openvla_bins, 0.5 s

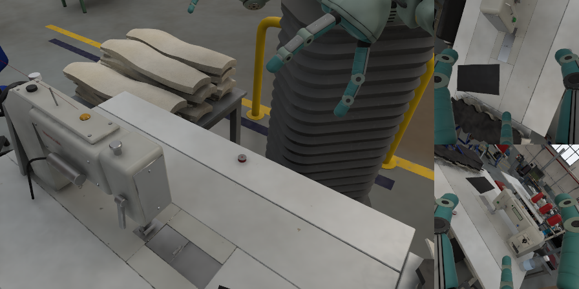R -28 -454 885, -9 77 -64, -98 -19 -9, 142, tips 0 -82 147, 71 41 147, -71 41 147. L 132 -108 478, -56 70 44, -13 -61 78, 142, tips 0 82 147, 71 -41 147, -71 -41 147. Camera 623, -2 -76 -65

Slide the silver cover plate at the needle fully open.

128 115 117 128 128 128 255 128 128 128 128 128 128 128 128 128 127 115 117 128 128 128 255 128 128 128 128 128 128 128 128 128
